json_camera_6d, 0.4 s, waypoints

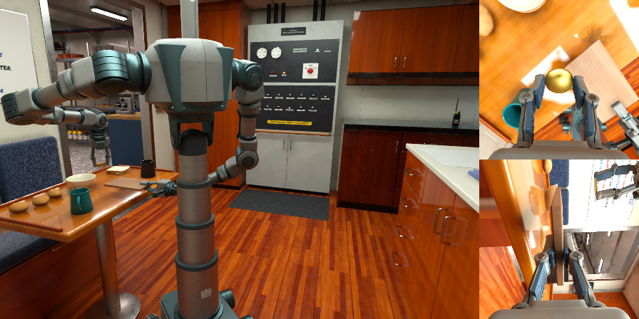R -449 122 1368, -95 -9 29, 1 -97 -25, 10. L -637 13 1337, -15 86 48, 87 -12 48, 42. Base. Camera 1270, 0 -97 -25
{"right": {"position": [-0.449, 0.122, 1.368], "rotation": [-0.302, 0.237, -0.923, 0.014, -0.968, -0.252], "gripper": 0.010}, "left": {"position": [-0.637, 0.013, 1.337], "rotation": [-0.475, -0.489, 0.732, 0.868, -0.123, 0.481], "gripper": 0.042}, "base": [0.000, 0.000, 0.000]}

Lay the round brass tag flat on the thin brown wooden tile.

{"right": {"position": [-0.464, 0.151, 1.366], "rotation": [-0.298, 0.239, -0.924, 0.007, -0.968, -0.252], "gripper": 0.000}, "left": {"position": [-0.635, 0.061, 1.348], "rotation": [-0.466, -0.480, 0.743, 0.874, -0.121, 0.470], "gripper": 0.037}, "base": [0.000, 0.000, 0.000]}
